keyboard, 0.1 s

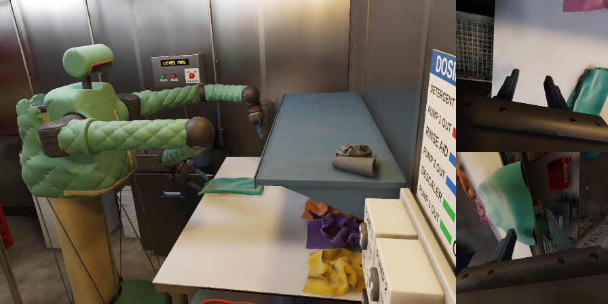R -178 743 1624, 77 61 -17, -60 79 13, 60. L 132 571 1791, 23 97 -7, -28 0 -96, 46. Base. Camera 1646, -3 34 94, 100 8 0

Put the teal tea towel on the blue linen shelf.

R> d5 r1 s2 j1 L> z10
